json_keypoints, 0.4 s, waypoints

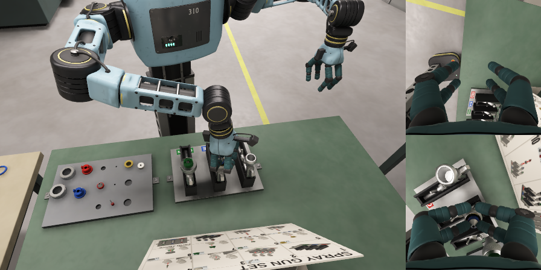R 512 -16 138, 14 15 -98, 74 -67 0, 5, tips 19 -11 109, 19 10 109, -19 13 111, -19 -13 110. L 380 401 216, 9 -1 -100, 99 -9 9, 49, tips 19 33 131, 19 -33 131, -19 -33 131, -19 33 131. Base. Camera 830 -237 715, -59 26 -77, 40 92 1
{"right": {"points": [495.2, -34.6, 255.7, 502.5, -7.8, 138.4, 520.7, -24.3, 138.3], "thumb": [18.6, -10.5, 108.8], "index": [18.6, 10.2, 108.7], "middle": [-18.6, 12.9, 110.5], "ring": [-18.6, -13.2, 110.4]}, "left": {"points": [369.9, 402.2, 335.2, 414.8, 397.4, 218.8, 346.1, 403.7, 212.6], "thumb": [18.5, 32.8, 130.8], "index": [18.6, -32.7, 130.9], "middle": [-18.6, -32.6, 130.8], "ring": [-18.6, 32.7, 131.2]}, "base": [0.0, 0.0, 0.000]}

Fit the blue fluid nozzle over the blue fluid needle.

{"right": {"points": [495.2, -34.5, 255.9, 492.0, 1.8, 138.6, 531.3, -33.7, 138.5], "thumb": [18.6, -25.5, 109.8], "index": [18.6, 25.2, 109.7], "middle": [-18.6, 5.5, 94.3], "ring": [-18.6, -4.2, 94.9]}, "left": {"points": [369.9, 402.3, 335.2, 414.9, 397.5, 218.7, 346.1, 403.8, 212.6], "thumb": [18.5, 33.4, 130.9], "index": [18.6, -33.7, 131.0], "middle": [-18.6, -33.4, 130.8], "ring": [-18.6, 32.8, 131.2]}}
